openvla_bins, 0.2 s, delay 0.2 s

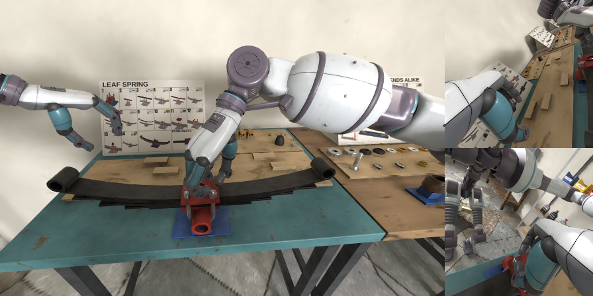R -24 88 371, -5 88 47, -68 31 -66, 8, tips 24 38 134, 26 78 135, 9 54 93. L -335 -31 477, 19 73 66, -69 57 -45, 57, tips 21 -19 153, 30 -97 155, 6 -96 155. Base. Head -4 31. Camera 389, 0 -86 -52

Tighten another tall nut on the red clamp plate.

128 132 131 128 128 128 16 128 128 128 128 128 128 128 128 128 128 128 128 128 128 128 121 128 128 128 128 128 128 128 128 128 128 128 128 128 128
